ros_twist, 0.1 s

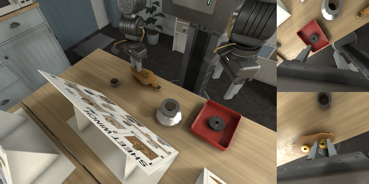R 453 -44 59, 0 0 -100, -7 -100 0, 27. L 410 319 173, 0 0 -100, -61 -79 1, 76. Base. Camera 795 387 546, -39 -50 -78, -73 68 -8

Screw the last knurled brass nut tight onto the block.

right_twist: {linear: {x: -0.004, y: -0.003, z: 0.000}, angular: {x: 0.00, y: -0.01, z: -1.92}}
right_gripper: {position: 0.000}
left_twist: {linear: {x: 0.000, y: 0.000, z: 0.000}, angular: {x: 0.00, y: 0.00, z: 0.00}}
left_gripper: {position: 0.076}
cmd_vel: {linear: {x: 0.000, y: 0.000}, angular: {z: 0.00}}
